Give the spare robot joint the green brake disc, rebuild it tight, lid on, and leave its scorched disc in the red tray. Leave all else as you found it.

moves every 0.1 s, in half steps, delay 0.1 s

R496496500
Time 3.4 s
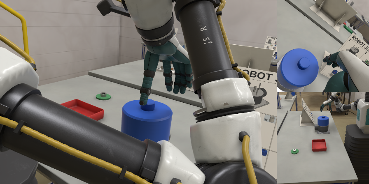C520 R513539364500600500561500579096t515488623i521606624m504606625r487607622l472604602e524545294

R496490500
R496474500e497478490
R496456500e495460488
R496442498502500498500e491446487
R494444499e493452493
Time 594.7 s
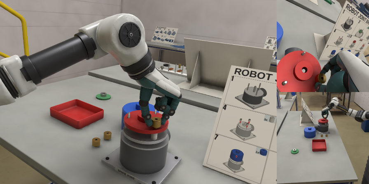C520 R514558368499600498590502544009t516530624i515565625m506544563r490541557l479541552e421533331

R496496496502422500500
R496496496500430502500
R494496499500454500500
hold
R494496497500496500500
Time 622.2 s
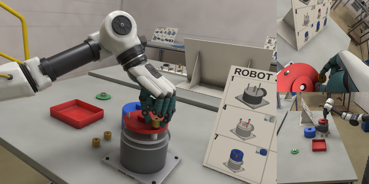C520 R514558368499600499591500459010t515530624i515567625m506544570r490540562l479539556e420537352

R496496498500456500500m500500497r500500497l500501498
R496496498502430500500i501491498m500500497l500501498
R496494498502418500500t500507498m500500497r500501498l500501498
R496494500500416502500t500508498i502490498m500500497l500501498
R496496500500416502500t500510497i502488497r500501499
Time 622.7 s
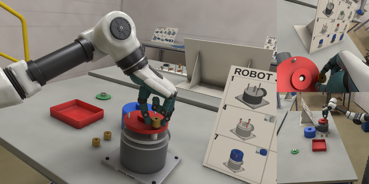C520 R514558368500600499600501505010t515531624i515566625m506544565r490540558l479541553e420538338

R496496502502416502500t500511497i502486496m500501498r499501499
R496496500502416500500t501512496i502485495l500501499
R496496500502418500500r500501499
R496496500502422500500r500501499
R494496501502432502500t502513496i502486496
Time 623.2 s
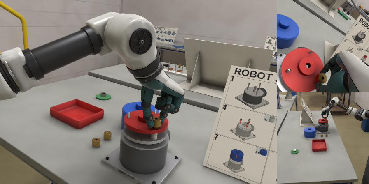C520 R514558368500600498572501569010t515531624i515565625m506545563r490542557l478542551e422530330

R494496501500458500500
Rt501513497i502488497r500501499
Rt501513497
R494496501500500500500t501514496
R494496501t502514496i502487496
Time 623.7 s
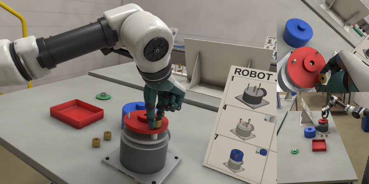C520 R514558368500600498553501585010t515530624i515565625m506545563r490543556l478542551e425523337

Rt502512497i502488497
Rt501506499i501495499
Rt500499500i500501500
Rt500498500i500503500
Rt500496500i500504500
hold
Ri500501500
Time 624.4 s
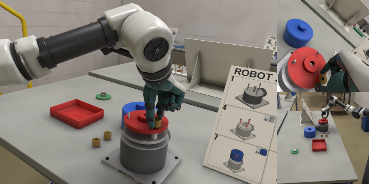C520 R514558369499600499553502585014t515527624i515568625m506545563r490543556l478542551e426523338

Rt500498500m500499504r500499504l501498502
Ri500501500m500499506r500499503l500499503
Ri500501500m500500506r500498507l501498506
R494496499500502500500m500500503r500499504l500499504
R496496498500522500500m500500502
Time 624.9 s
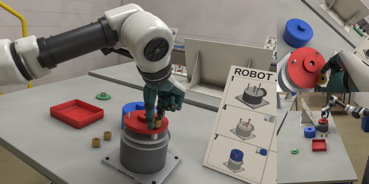C520 R514558369499600499553502585018t514525624i515570625m506544568r490541560l478541554e426523338

R496496498500548498500m500500502r500500502l500500502
R494496499500570498500t501499500m500500502
R494496501500578498500m500500502r500500502l500500502
R496496500500582500500m500500502r500500502
R496496502502584500500m500500502
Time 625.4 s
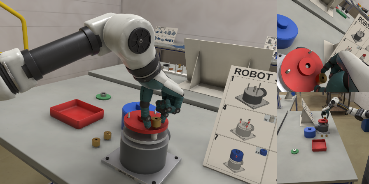C520 R514558368499600498583501556019t515524624i515571625m506544571r490541564l478540558e421531329

R496496502500584498500m500500502l501499501
R496496500500584498500m500500502
R496496500500584500500
R496498498500584500500r500500501
R494496501498566500500
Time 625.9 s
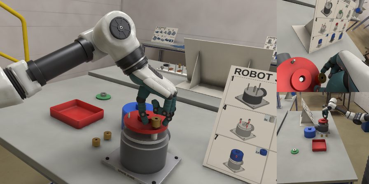C520 R514558368500600500599500487019t515524624i515571625m506544574r490541565l479539560e420538341

R494496501498536500500
hold
hold
hold
Rt500505500i500496500
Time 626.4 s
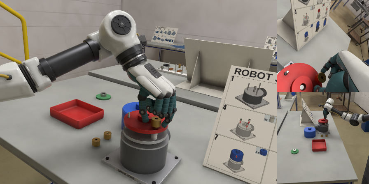C520 R514558368500600500591500459019t515524624i515571625m506544574r490541566l479539560e420538351

hold
Rt500505500i500496500
Rt499500500i500499500
Rt500503499i501495499r500500499l500500499
Rt500508498i501490498m500500497r500500497l500500498
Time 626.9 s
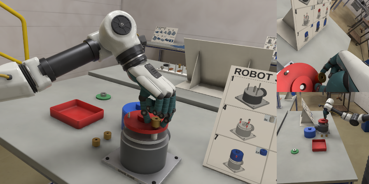C520 R514558368499600499591500459013t515528624i515568626m506544574r490541566l479539560e420538351

Rt501513496i502486496l500500497
R496496500m500500497r500500497
Rt501511497i502486496m500500497r500500497l501501497
Rt501507499i501491498m500500497r500500497
Rt501503500i500494499m500500497r500500497l501501498
Rt501505499i501493498m500500497r500500497l500500498
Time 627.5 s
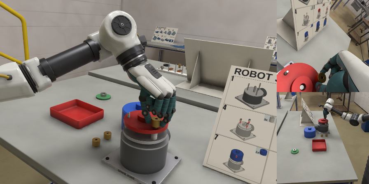C520 R514558368499600499591500459009t515531624i516566625m507544569r490541561l479540555e420538351

R496496500500494500500t501503499i501494499m500500497
R496498500500468500500t501504499i501493499r499501498l500501499
R498498498500440500500t501505499i501492498m500501498l500501499
R498496498500422500500t501506499i501491498
R496496498500418500500t500507498i501490497m500501498r500501498l500501499
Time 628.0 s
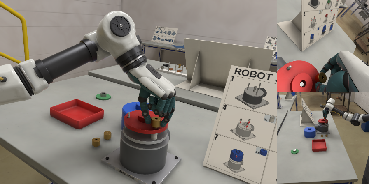C520 R514558368499600499598500478009t516531624i515566625m507544565r490541558l479541553e419538345

R496496500502416502500t499509497i501489497l500501499
R496496500502416502500t500510497i502488497l500501499
R496496500502416502500t500511497i502486496r500501499
R496496500502416500500
R496494500502420500500
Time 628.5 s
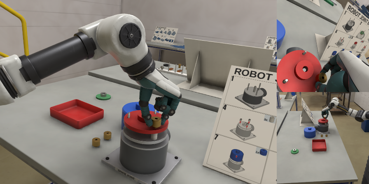C520 R514559368499600498588502547008t515532624i515565625m507545563r490542556l478542551e421532330

R494494501500426500500
R494494503500446500500
hold
hold
R492494501500500500500t501513496
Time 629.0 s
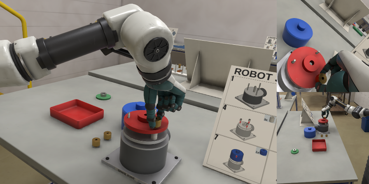C520 R514558368500600498553502585009t515531624i515564625m507545563r490543556l478542551e425523337

hold
Rt500508498i501492498
Rt500501500i500499500
Rt500498500i500502500
R494496499t501496500i500504500
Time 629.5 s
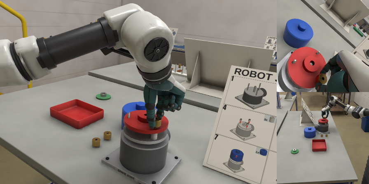C520 R514558369499600499553501585010t514530624i515565625m507545563r490543556l478542551e425523337

Rt501496500i500504500
Ri500502500
Rt500497500i500501500m500499504r500498502l500499501
Ri500501500m500500506r500499504l501498505
Rm500500506l500499503
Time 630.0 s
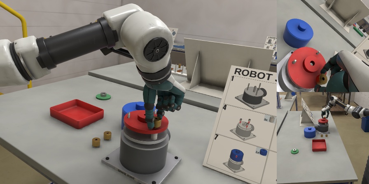C520 R514558369499600499553502585016t515525624i515569625m507544565r490541557l478541552e425524337

R494494501m500501504r500499506l501498505
R496494500500512500500m500500502l500499504
R498494500500540500500m500500502r500499505
R498496498500566498500m499500502r500500502
R494496501500578498500r500500502l500500501
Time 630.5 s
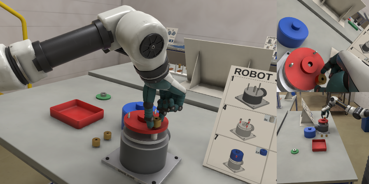C520 R514558369499600498567502574018t515524624i515570625m507544571r490540565l478539558e424526335

R494496501500582498500m500500502
R496494502500582498500
R496496502500584498500
R496496502500582500500m500500501
R496498500500584500500
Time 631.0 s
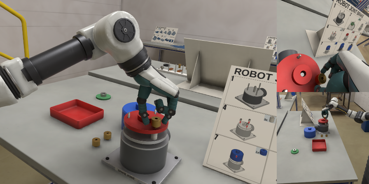C520 R514558369500600499599500513018t515524624i515570625m507544573r490540566l478539559e420536333

R496498500500584500500m500499501
R494498501500574500500
R494496501498544500500
hold
hold
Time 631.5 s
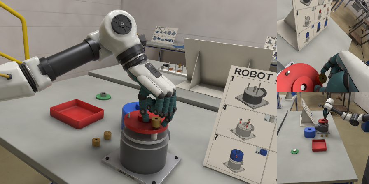C520 R515558368500600499591500459018t515524624i515570625m507543574r490540566l478539559e420537351

R496496498500500500500
hold
Rt500502500i500498500
Rt500505500i500496500
Ri500496500
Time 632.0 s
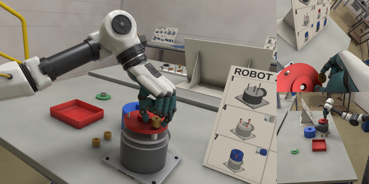C520 R514558368499600499591500459016t515525624i515569625m507543574r490540566l478539559e420537352

Rt500504500i500495500
Rt500501500i500498500
Rt501504499i501494499m500500499r500500499l501500499
Rt501509497i501490497m500500497r500500497l501500497
Rt501512497i502487496
Rt501510497i502487496m500500497r500500497
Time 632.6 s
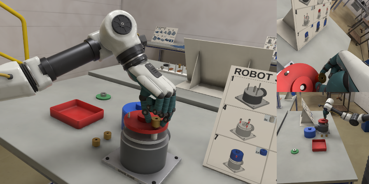C520 R515558368499600499591500459008t515532623i515565625m507543572r490540564l479539557e420537352

Rt501511497i502486496m500500497r500500497l500500498
Rm500500497l500500498
Rm500500497r500500497l500501498
Rm500500497r500500497l501501498
R496496500500478500500
R496496500500446500500m500500497r500501497l500501498
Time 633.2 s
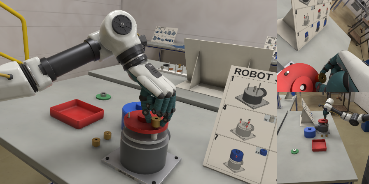C520 R515558368499600499591500459008t515532624i515565625m507543567r490540560l479540554e420537352

R496496498500424500500
R496496498500416500500
R496496500502416502500m500501498r499501499l500501499
R496496500502416502500
R496496500502418502500
